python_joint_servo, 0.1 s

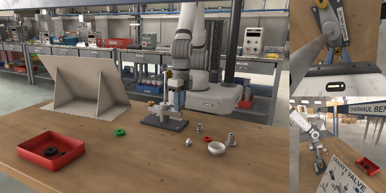R joints -11 17 126 0 37 111, 456 79 88, 0 0 -100, -99 17 0, 26. Torso joints 505. Base. Camera 1275 421 420, -81 -50 -31, -52 85 -1
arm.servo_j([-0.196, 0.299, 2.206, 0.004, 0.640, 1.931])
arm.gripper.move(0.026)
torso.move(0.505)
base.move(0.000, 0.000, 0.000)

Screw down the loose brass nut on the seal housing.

arm.servo_j([-0.195, 0.299, 2.206, 0.006, 0.638, 2.344])
arm.gripper.move(0.000)
